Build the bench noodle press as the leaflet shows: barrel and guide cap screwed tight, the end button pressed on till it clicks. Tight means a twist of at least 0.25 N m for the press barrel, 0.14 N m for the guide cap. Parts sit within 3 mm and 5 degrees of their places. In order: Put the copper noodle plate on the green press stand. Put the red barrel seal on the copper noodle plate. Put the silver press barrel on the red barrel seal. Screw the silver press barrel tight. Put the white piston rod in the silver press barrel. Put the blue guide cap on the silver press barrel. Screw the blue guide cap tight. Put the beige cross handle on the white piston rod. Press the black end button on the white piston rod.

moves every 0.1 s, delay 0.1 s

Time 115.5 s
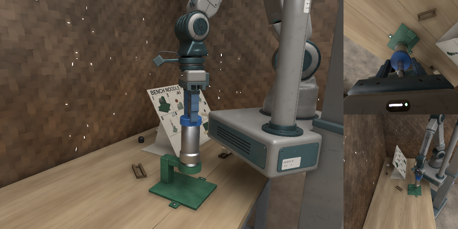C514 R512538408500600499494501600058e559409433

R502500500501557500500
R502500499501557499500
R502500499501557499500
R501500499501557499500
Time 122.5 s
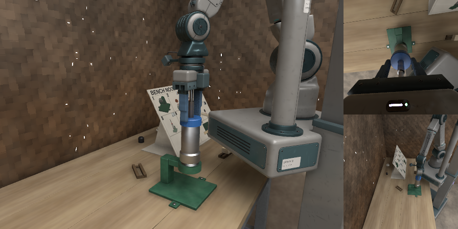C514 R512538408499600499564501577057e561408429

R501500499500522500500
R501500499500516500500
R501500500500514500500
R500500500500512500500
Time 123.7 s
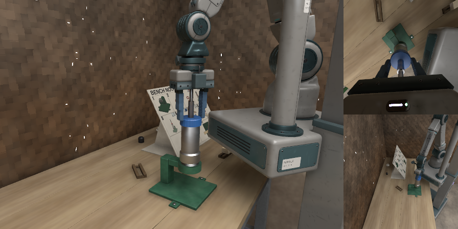C514 R512538408499600500591501542057e561408427

R500500500500499500500
hold
hold
hold
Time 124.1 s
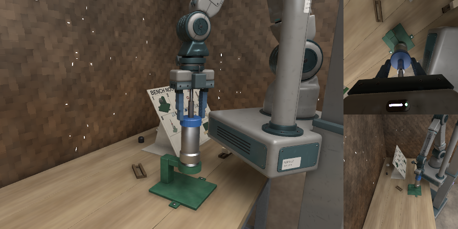C514 R512538408499600500591501541057e561408427

hold
R500500500500499500517
hold
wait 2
R501494501500501500500
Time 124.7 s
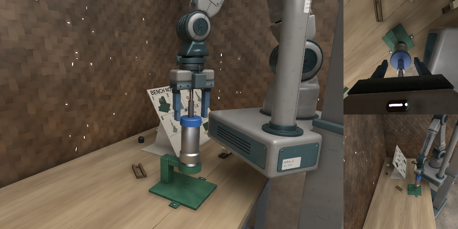C514 R512538408499600500591501542074e561408427

R501482503500504500500
R501474512500508500480
R503476529500512500500
R504487544500514500500
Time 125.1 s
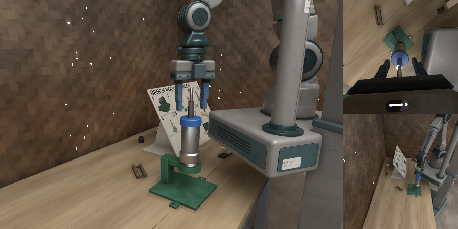C514 R513531411499600500594501535053e568406427

R505500553500513500500
R505509555500511499500
R504513555500511499500
R504514555500511500500
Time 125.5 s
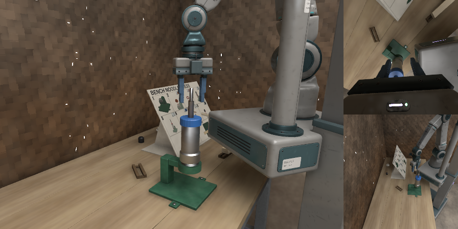C514 R515531432500600499598500518054e573405430

R505513555501511500500
R506513555501511500500
R505513555501511500500
R505513554500512500500
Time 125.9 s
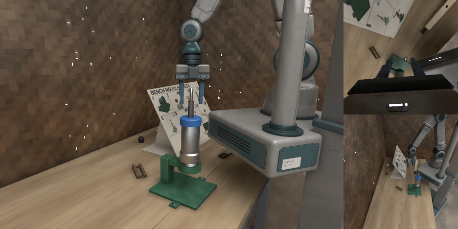C514 R517537455500600500600500502054e567407437

R507514554500512500500
R511516553501512500500
R516519551501513500500
R523521545501513500500
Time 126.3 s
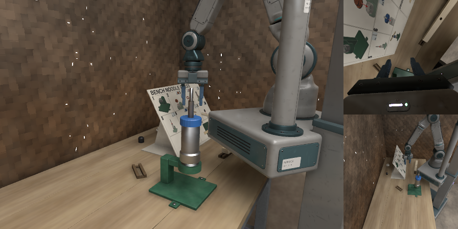C514 R520543477500600500599500486054e561410447

R530524540500514500500
R536526532500514500500
R541527525501514500500
R545528517501513500500
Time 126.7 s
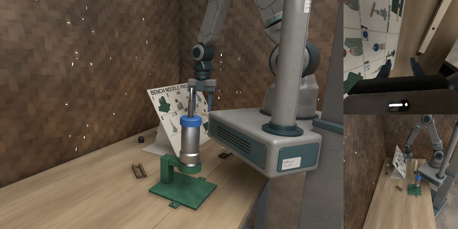C514 R533553492500600499594500467054e558415460

R548528509500512500500
R549528505500511500500
R549527503500511500500
R549527502501511500500
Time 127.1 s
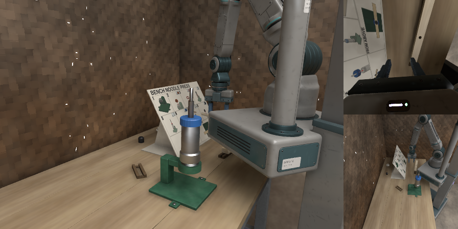C514 R552565496500600500587500451054e562420473

R548527502500511500500
R541526502500510500500
R529525502500509500500
R517521500500506500500
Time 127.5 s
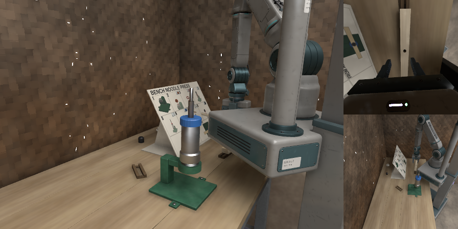C514 R571575497500600500579500439054e572428489

R507515500500504499500
R502508500
R500504500
R500502500
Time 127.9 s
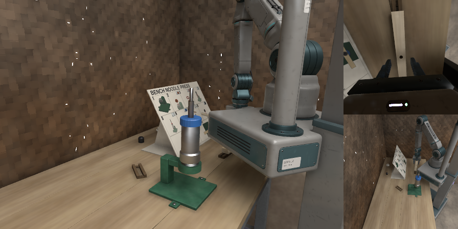C514 R573581497500600500576500435054e574434496

hold
hold
hold
R501509501500501500500
R502519501
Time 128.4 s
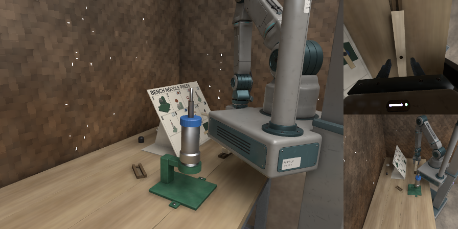C514 R573581497500600500576500435054e574434497

R502522501500501500500
R501518500
R500512500
R500508500
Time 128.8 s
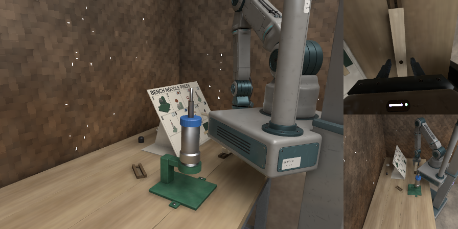C514 R574589497500600500575500434054e574442503

hold
R500501500
hold
R500501500500500500460
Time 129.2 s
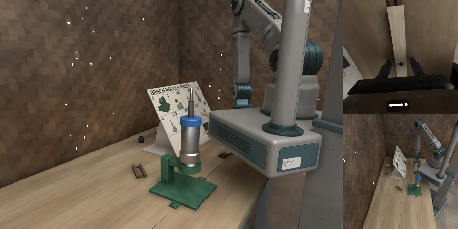C514 R574591497500600500575500434054e574444505

R500500499500500500460
R500500500500500500460
R500500500500500500490
R500500500500500500490
R500500500500500500490
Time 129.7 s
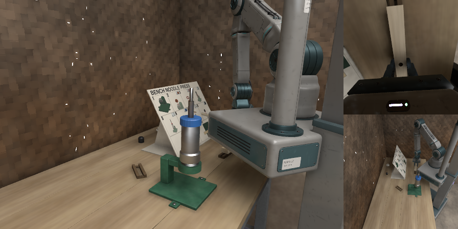C514 R574591497500600500575500434030e574445505

hold
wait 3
R498486499
R495472498
R484460496500499500500
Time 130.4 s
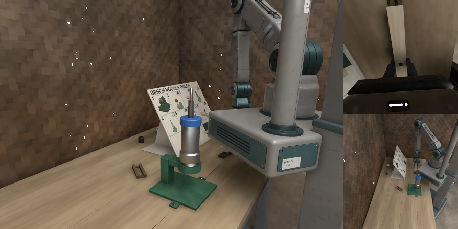C514 R573588497500600500575500434030e574443504

R473457494500498500500
R463457492500498500500
R459459490
R458461489500498500500
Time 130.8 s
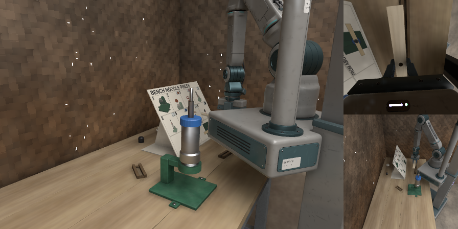C514 R562571494500600500577500436030e567426486

R459461489
R460461485500498500500
R462462481
R464463474500498500500e509482453
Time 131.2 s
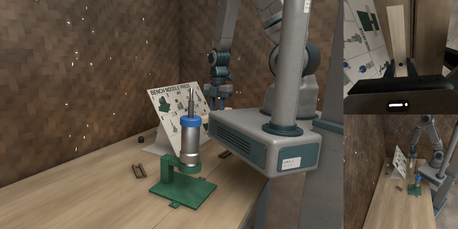C514 R545555489500600500578500437030e560415462

R466465470
R470467465500498500500
R473469460
R477471455499498500500
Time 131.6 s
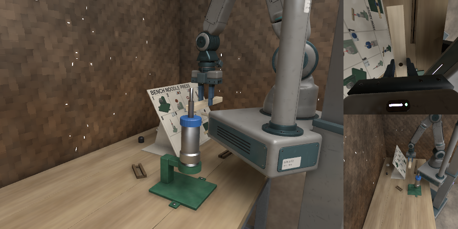C514 R532541476500600501579500439030e565408444

R479473453
R481475452500498500500
R482476451
R482476451
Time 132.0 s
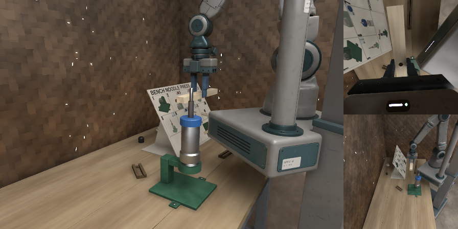C514 R523530457500600501581500441030e575405434

R482475451499499500500
R481475450499498500500
R482476450
R482476451500498500500
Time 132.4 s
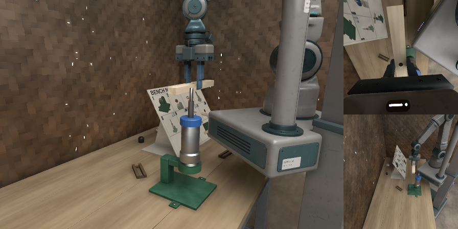C514 R516520436500600500582500442030e582404430

R482477453
R485484460
R489492469499499501500
R493500483
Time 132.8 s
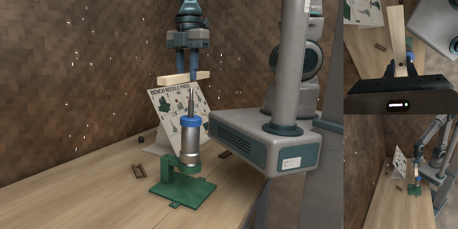C514 R509512419500600501583500444030e582404427

R497504493
R499505499
hold
R500501500
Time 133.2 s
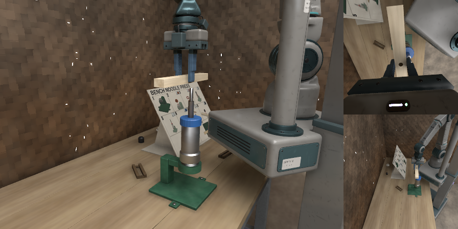C514 R508513416499600500583501444030e580404427

hold
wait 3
R505501494
R509502487
R511503483
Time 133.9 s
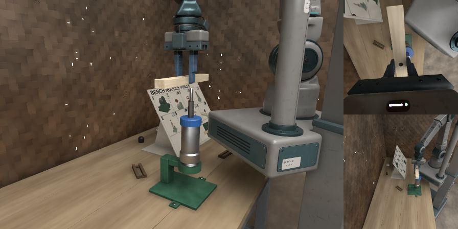C514 R509514414499600500583501444030e580404427

R510502485
R506501491
R503500496
hold
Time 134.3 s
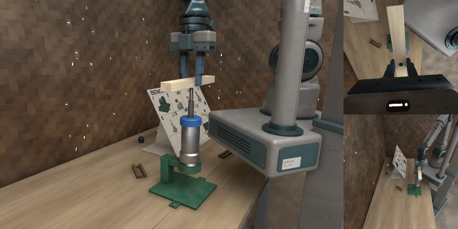C514 R512515409499600500583501444030e582404426

hold
hold
R500502501
R500505500
R500507500
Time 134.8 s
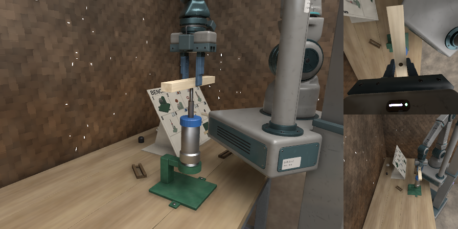C514 R512515409499600500583501444030e582404426

R500506500
R501506500
R500506500
R500506500
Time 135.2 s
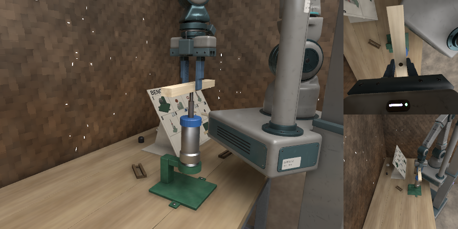C514 R513518409499600500583501444030e580404426

R500505500
R500505500
R500506500
R500506500
